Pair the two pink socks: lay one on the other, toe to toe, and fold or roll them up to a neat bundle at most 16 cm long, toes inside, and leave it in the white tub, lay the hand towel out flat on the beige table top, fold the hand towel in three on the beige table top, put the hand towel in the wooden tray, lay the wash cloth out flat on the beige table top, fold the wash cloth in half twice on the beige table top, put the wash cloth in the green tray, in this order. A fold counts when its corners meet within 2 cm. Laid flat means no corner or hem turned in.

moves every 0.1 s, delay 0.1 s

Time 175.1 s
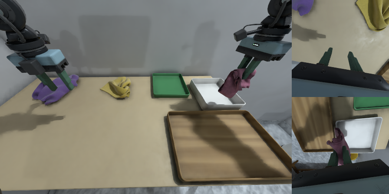C546 R592560330501600492483509598014e621525265 L423563315500600500600500508050e372529261 E502546

hold
hold
hold
R501500500
hold
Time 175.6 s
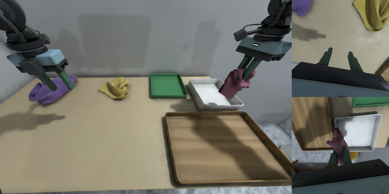C546 R592560330502600492483508598014e621525265 L423563315500600500600500508050e372529261 E502546

hold
hold
hold
R500501501500501500500
R499502501500502500500
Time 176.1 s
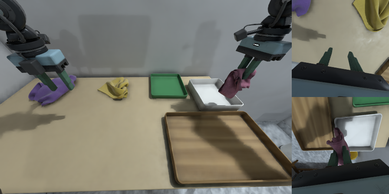C546 R593560330502600492483509598014e620525265 L423563315500600500600500508050e371529261 E502546

R499503502500503500500
R498505503501504500500
R497508505501505500500
R497510505500506500500
R497513506500506500500
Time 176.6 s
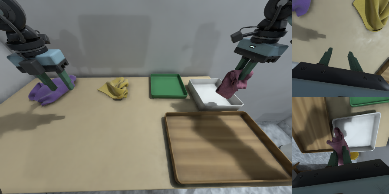C546 R591563331501600492489508599014e620526267 L423563315500600500600500508050e371529261 E502546

R497516507501506500500
R498518506501504500500
R499519504501502500500
R500521503
R500522503
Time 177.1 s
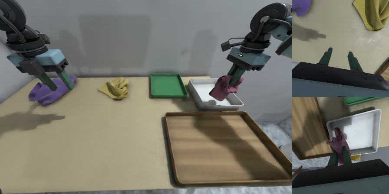C546 R590571334501600493496507600014e620529268 L423563315500600500600500508050e371529261 E502546

R501523503
R501524503500501500500
R501521505
R502517509
R500515515
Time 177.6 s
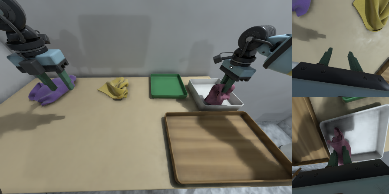C546 R591584337500600493497507600014e619536270 L423563315500600500600500508050e371529261 E502546

R499515518
R499514519
R499514519
R499515517
R499517515
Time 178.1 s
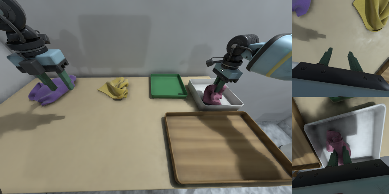C546 R590592346500600493497507600014e611539277 L423563315500600500600500508050e371529261 E502546

R499516514
R499513512
R499510509
R499508506
R500506504
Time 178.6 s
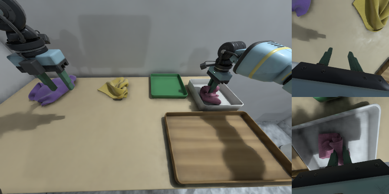C546 R590599353500600493497507600014e605543281 L423563315500600500600500508050e371529261 E502546

R500504503
hold
hold
R501502500
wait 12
R500501502500500500514
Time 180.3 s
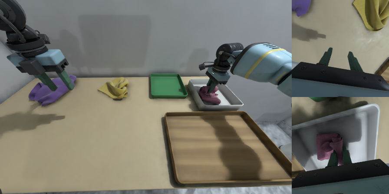C546 R590600354501600493497507600014e604543282 L423563315500600500600500508050e371529262 E502546

R500500503500500500516
R499500504
R499500505500500500523
R499501505
R500501505501500500532
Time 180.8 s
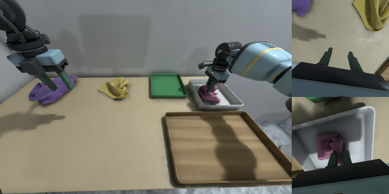C546 R590600355501600493496507600017e601543283 L423563315500600500600500508050e371529261 E502546

R500501504
R500500504
hold
R500499501
R500496500
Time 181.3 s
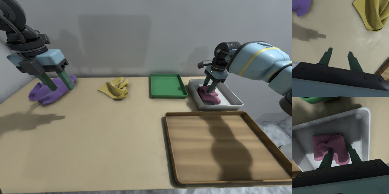C546 R590600357501600493496507600046e599544284 L423563315500600500600500508050e372529261 E502546

R500490500
R500481500
R500472500
R500469497
R499470495
